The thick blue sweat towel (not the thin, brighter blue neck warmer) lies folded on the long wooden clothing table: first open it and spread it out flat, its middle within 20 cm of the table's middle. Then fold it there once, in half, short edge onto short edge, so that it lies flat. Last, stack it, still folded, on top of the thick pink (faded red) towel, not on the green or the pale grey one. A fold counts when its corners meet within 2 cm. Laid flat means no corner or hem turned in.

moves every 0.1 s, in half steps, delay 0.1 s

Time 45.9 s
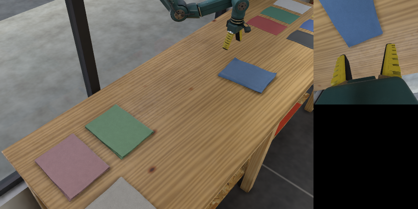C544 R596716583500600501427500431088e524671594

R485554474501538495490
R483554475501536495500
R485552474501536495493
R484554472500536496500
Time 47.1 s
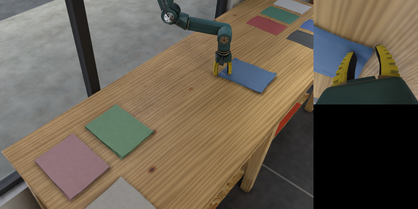C544 R587751568510600500400510499053e514677598

R513508502500500500479
R514502501
R514502501500500500490
R514504501500500500490
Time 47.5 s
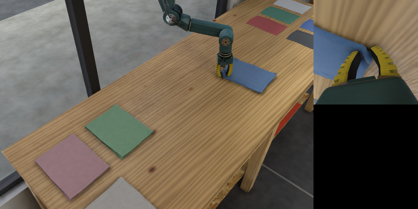C544 R590753568510600500400510499027e517679598

R516504500500500500490
R514504501500500500490
R514504501500498500491
R509500499500498500494
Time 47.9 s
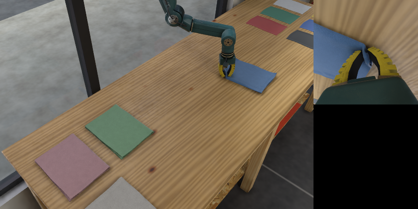C544 R593754568510599500401510499009e519680597

R503496501499500503495
R496490500500500512500
R493484500500500519500
R497486499499500514500
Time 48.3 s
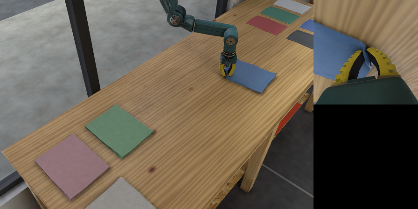C544 R593752568504600500400504499006e522680596

hold
R498500501501500502490
hold
hold
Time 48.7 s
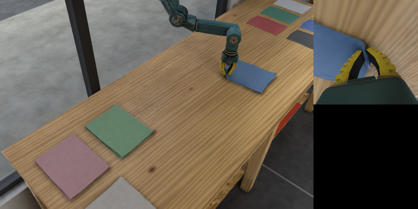C544 R593751568500600500400500499004e524680596

hold
R473498490499492503500
R445498482500484507500
R421500473499480510500
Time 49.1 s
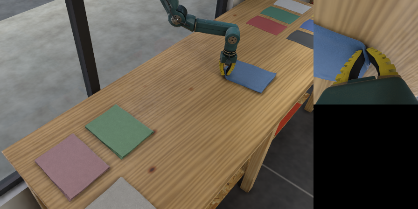C544 R589750567499600500400498495004e523679596

R412498466499478510500
R408500462499478510500
R411500460498478508500
R412500457499480505500
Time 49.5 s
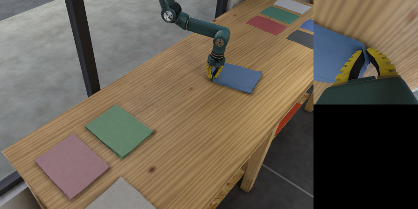C544 R570750559492600499403492479003e515677601

R411500455498482504500
R412500454499482503500
R414500453499482503500
R416500448498484501500
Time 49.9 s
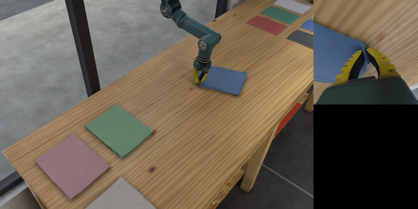C544 R550750549491600498407491465003e514675610

R416500445497486502500
R418500444497484502500
R419500441499484503500
R421500438499486503500
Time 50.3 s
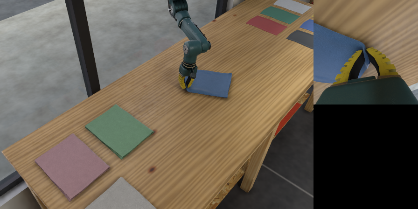C544 R532751538492600496411491455003e524677613

R422498435497486502500
R423498437498486504500
R423496434499488503500
R424492431499490503500
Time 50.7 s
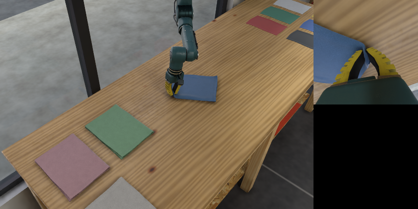C544 R515751525492600495416491446003e532680602

R424490431499490503500
R426490430498488501500
R432490433497488502500
R459492459
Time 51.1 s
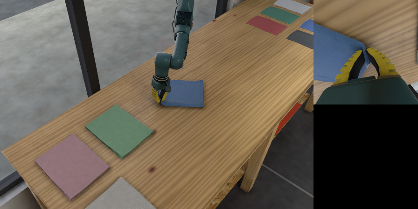C544 R498749510493600494421491439003e531681584

R487496487
Re500536500
R501500497
B500499500
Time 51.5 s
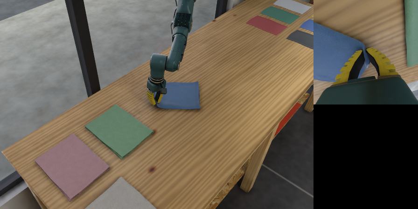C544 R495748507492599493422490438003e529681578

B500493500
B500483500
B500472501
B499461501
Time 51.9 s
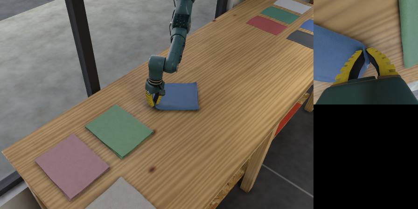C544 R492748503492599493422490438003e527681576

B499451501
B500444500
B499439501
B498437501
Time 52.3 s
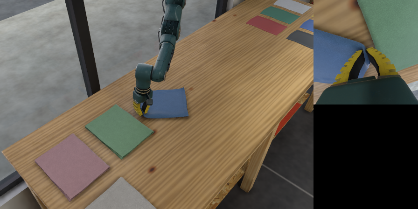C544 R477748486492599493422489438003e513681561

B499436501
B499437501
B499441501
B499448501
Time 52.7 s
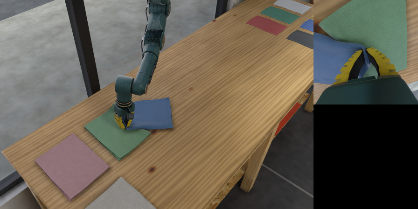C544 R458748465492599493422489438003e494681540

B499456501
B499465500
B499475500
B500487500
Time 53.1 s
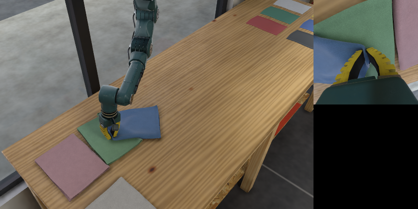C544 R446748452492599493422490438003e480681525

hold
hold
hold
hold
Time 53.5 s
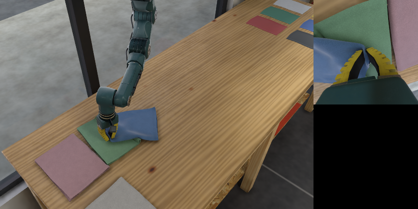C544 R445748451492599493422490438003e478681523

hold
R499506498507500491500
R499508498514502485523
R498502497510502489500
R500498500504500495540
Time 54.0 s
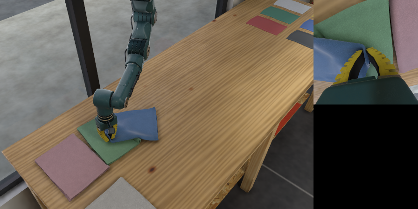C544 R444749450498600498422497438003e477680519

R499496503502500499540
R499492498500500500537
R500488500
R501478502
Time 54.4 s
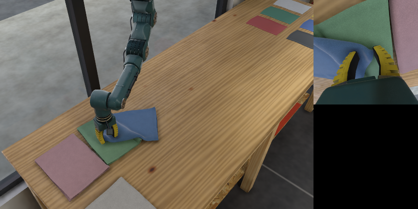C544 R444748450500600500421500438049e476679517

R506454510500498500500
R515434521500496500500
R527444542500488500500
R540464563502482499500
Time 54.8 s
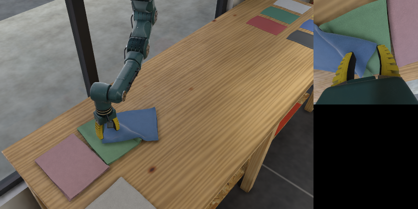C544 R446739453500600499422499437061e477678521

R548478576502480499500
R551482579500482500500
R557490580502490499500
R562496577
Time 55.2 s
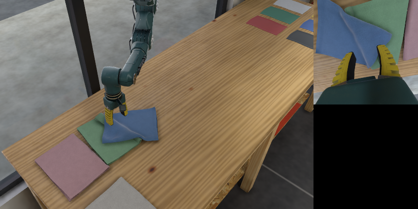C544 R456732468499600499432499427061e481677539

R563500574
R564502576502502499500
R564502576
R564502576502502499500
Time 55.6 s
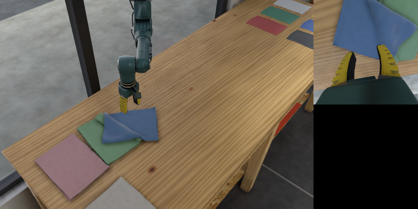C544 R469731484499600499432499427061e480674559

R563502574
R559502567501502497500
R535502544
hold
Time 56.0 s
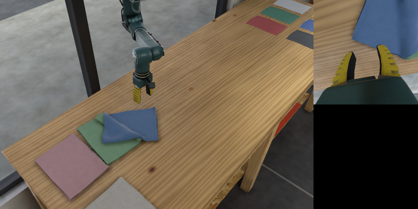C544 R483732500499600499431499427061e465673573

R504500502
hold
hold
hold
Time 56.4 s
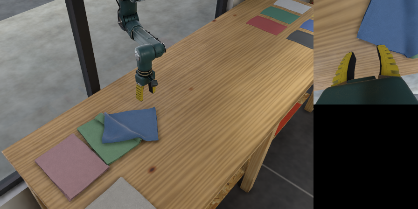C544 R484732502500600500431500428061e462673573

hold
hold
R501500502
Re495512499
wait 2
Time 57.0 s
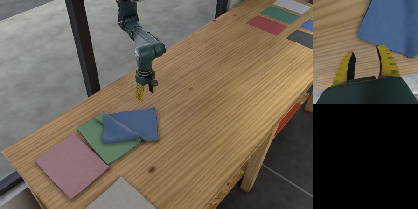C544 R485732502500600500431500428061e462674574

hold
R516536488496504505496
R531570477492510510493
R534578475490510511500
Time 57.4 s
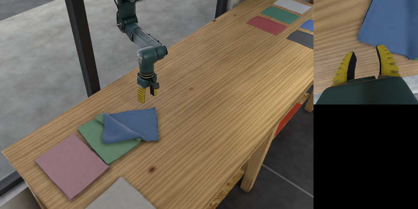C544 R487737500497600498429497429055e460675572

R528572481491508508500
R516560488
R504544495497502499486
R495522496
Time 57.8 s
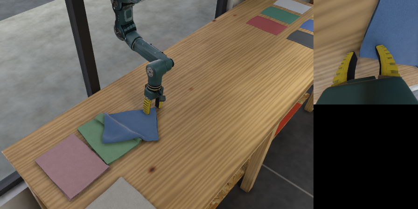C544 R492751497492600494426490433052e458680564

R490506492500500500479
R489502490
R489502490500500500490
R489502490500500500490
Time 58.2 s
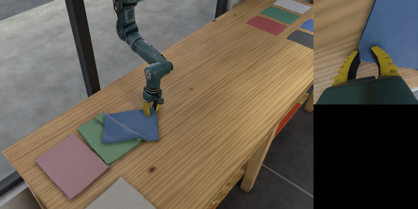C544 R490753495492600494426490433026e461681564

R489504490500500500490
R489504490500500500490
R488504491500500500491
R491500493500500500494
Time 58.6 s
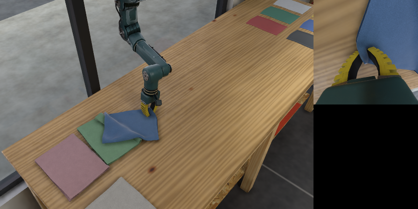C544 R488754493493600494426490433009e464682564

R496494498
R496482498508500493500
R494472494512500486500
R496478493510500489500
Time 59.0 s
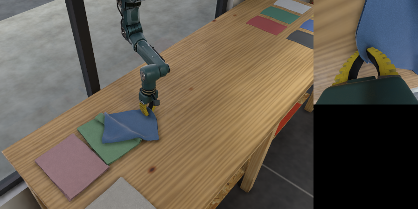C544 R486751492496600497426496433006e466682565

hold
R500500500500500500500
hold
hold
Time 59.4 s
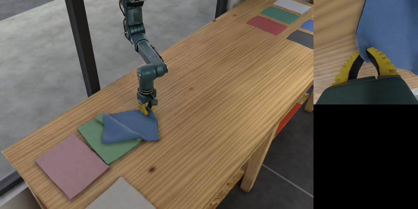C544 R486749491500600500426500433006e470682564

R487480489
R474462476
R470458469
R467460471
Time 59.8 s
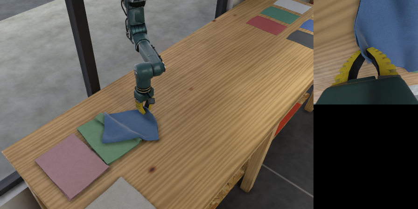C544 R482744488500600500426500433006e473682563

R464462468
R467468468
R479480480
hold
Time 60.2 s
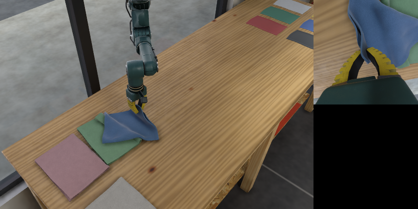C544 R475736482500600500426500433006e478684557

hold
hold
hold
R472490472500498500500
R442480446500496500500
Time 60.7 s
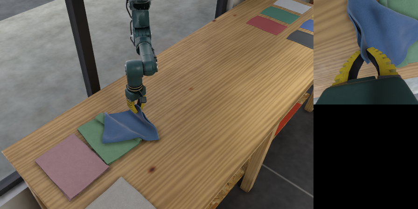C544 R475736481500600500426500433006e479684556

R428476433500496500500
R426484442501496502500
R425490440501496502500
R425496440500496500500
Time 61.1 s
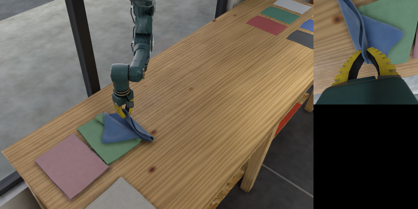C544 R460732469500600500428500431006e481685540

R425498440498496501500
R430496444499496503500
R456496466
R484498489
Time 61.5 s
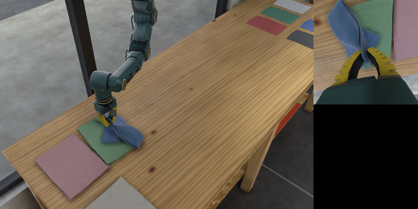C544 R444731457500600501430501429006e477684523

hold
hold
hold
hold
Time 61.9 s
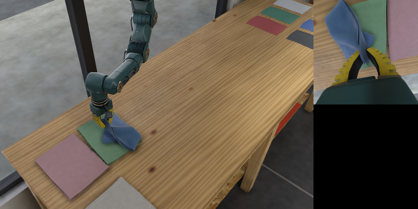C544 R442731455500600500430500428006e476684521

B500494500
B499481500
B499467500
B499456500
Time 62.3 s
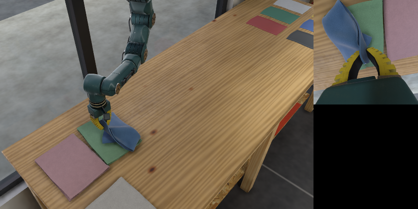C544 R440731453499600500430500428006e474684519

B499447500
B499441500
B499439500
B498440500
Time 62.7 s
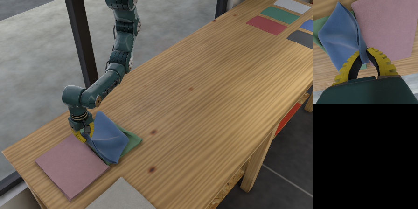C544 R423731434499600500430500428006e459684502

B498443500
B499450500
B499460500
B500471500
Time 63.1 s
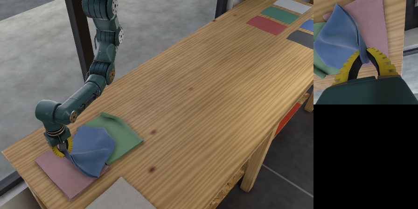C544 R406731416499600500430500428006e442684484

B500484500
hold
hold
hold
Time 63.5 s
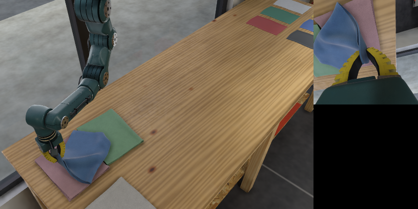C544 R402731412499600501430500428006e436684477

hold
hold
R478508478500498500500
R458518457499496498500
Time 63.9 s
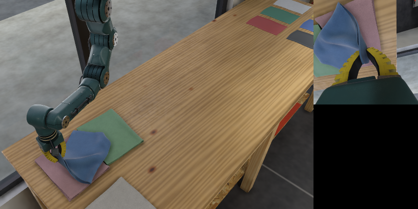C544 R402732411499600500430500428006e437684478

R455526452
R464536463500498500500
R470544469
R475548473
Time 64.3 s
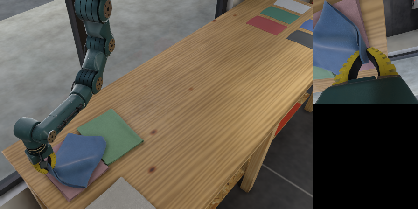C544 R393739402501600501432501427006e432682467

R480550482
R485546486
R490528492
R498510497
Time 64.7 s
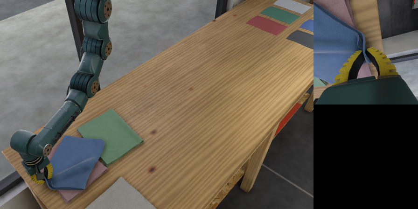C544 R389749398501600501432501427006e429681461

hold
hold
hold
hold
R500498500500500500516
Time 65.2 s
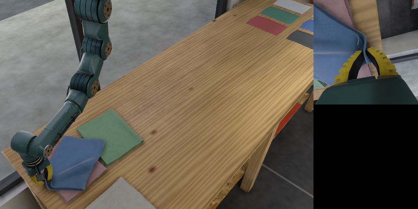C544 R389749398500600500432500427006e428681461

R500496500500500500540
R500494500500500500535
R500494500500500500531
R500488500
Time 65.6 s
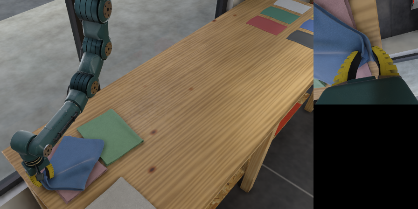C544 R389748398500600500432500427036e429681461

R501478502
R500450504
R501426513500500500509
R502426531
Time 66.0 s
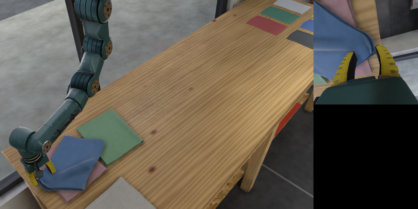C544 R389742398500600500432500427055e429681462

R507438551502500499510
R510446564502498499500
R511446570502498499510
R511446573
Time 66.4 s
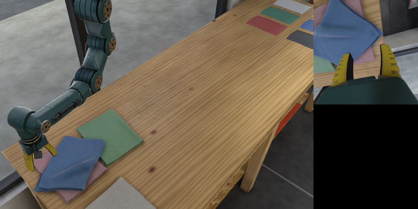C544 R390727408500600499432499426074e432681470

R509446574502498499511
R509448574
R510452568
R507470543
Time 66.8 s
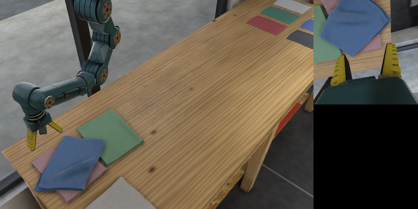C544 R393716424499600499433499426092e435682482

R502490515
R500498500
hold
hold
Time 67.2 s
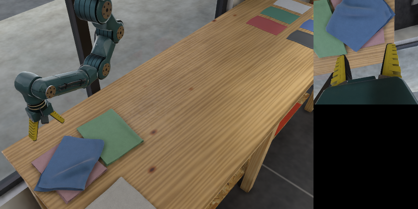C544 R393711430500600500433500426092e437678486

R513516483500484500495
R529530467500468500491
R535536461500464500500
R533534462500464500492
